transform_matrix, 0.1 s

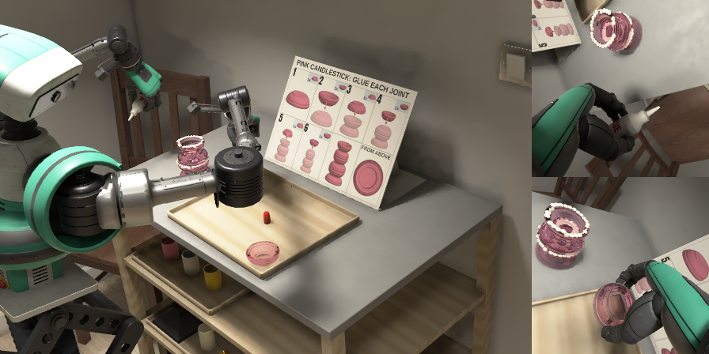R 585 -6 955, 0 0 -100, 71 71 0, 68, tips 15 6 125, 24 88 126, 6 88 125, -10 41 57, -21 41 52. L 527 344 1022, 13 62 -78, -42 74 52, 26, tips 16 -24 124, 24 -65 125, 7 -64 125, -10 -43 56, -22 -42 51. Base. Camera -416 -1325 1821, 55 67 -50, 74 -67 -9
right matrix: -0.708 0.706 0.002 0.585 0.706 0.708 -0.001 -0.006 -0.002 0.001 -1.000 0.955; gripper: 0.068; thumb: 0.015 0.006 0.125; index: 0.024 0.088 0.126; middle: 0.006 0.088 0.125; ring: -0.010 0.041 0.057; little: -0.021 0.041 0.052
left matrix: -0.898 -0.422 0.127 0.527 -0.261 0.741 0.619 0.344 -0.355 0.523 -0.775 1.022; gripper: 0.026; thumb: 0.016 -0.024 0.124; index: 0.024 -0.065 0.125; middle: 0.007 -0.064 0.125; ring: -0.010 -0.043 0.056; little: -0.022 -0.042 0.051
base: 0.000 0.000 0.000

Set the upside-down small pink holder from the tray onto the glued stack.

right matrix: -0.708 0.706 0.000 0.581 0.706 0.708 -0.002 0.013 -0.001 -0.001 -1.000 1.006; gripper: 0.053; thumb: 0.016 0.024 0.124; index: 0.024 0.079 0.126; middle: 0.006 0.078 0.124; ring: -0.010 0.042 0.056; little: -0.021 0.042 0.051
left matrix: -0.897 -0.423 0.127 0.526 -0.261 0.741 0.619 0.344 -0.356 0.522 -0.775 1.022; gripper: 0.011; thumb: 0.019 -0.044 0.119; index: 0.022 -0.055 0.122; middle: 0.006 -0.055 0.122; little: -0.021 -0.042 0.051
